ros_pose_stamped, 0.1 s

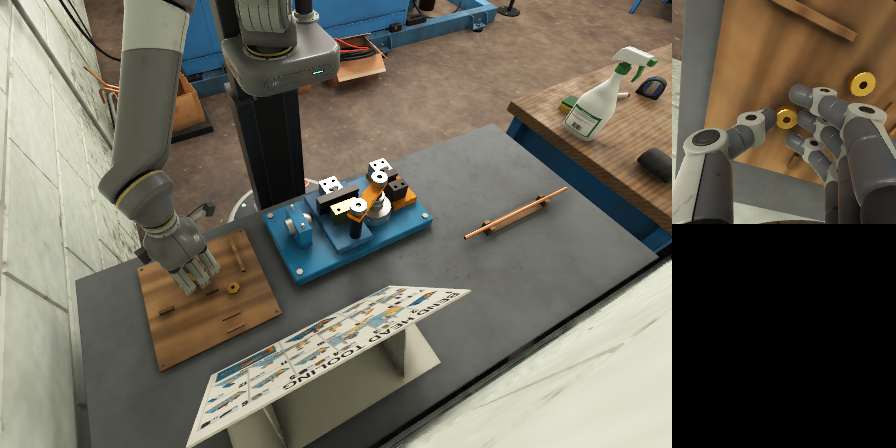R 502 -387 43, 0 0 -100, 94 34 0, 21, tips 0 -20 175, 30 14 176, 0 25 179, -30 14 176. Base. Camera 967 -287 729, -51 29 -81, 47 88 2
pose: {position: {x: 0.5021, y: -0.3870, z: 0.0435}, orientation: {x: 0.576, y: 0.818, z: -0.001, w: 0.001}}
gripper: {position: 0.0213}
thumb: {thumb_x: 0.0000, thumb_y: -0.0200, thumb_z: 0.1755}
index: {index_x: 0.0303, index_y: 0.0138, index_z: 0.1763}
middle: {middle_x: 0.0000, middle_y: 0.0246, middle_z: 0.1793}
ring: {ring_x: -0.0303, ring_y: 0.0135, ring_z: 0.1763}
base: {forward: 0.0000, left: 0.0000, turn_left: 0.000}

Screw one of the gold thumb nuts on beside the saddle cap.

pose: {position: {x: 0.4985, y: -0.3483, z: 0.0633}, orientation: {x: 0.506, y: 0.863, z: 0.000, w: -0.003}}
gripper: {position: 0.0061}
thumb: {thumb_x: 0.0000, thumb_y: -0.0180, thumb_z: 0.1745}
index: {index_x: 0.0303, index_y: 0.0168, index_z: 0.1773}
middle: {middle_x: 0.0000, middle_y: 0.0146, middle_z: 0.1763}
ring: {ring_x: -0.0303, ring_y: 0.0165, ring_z: 0.1772}
base: {forward: 0.0002, left: 0.0000, turn_left: 0.000}
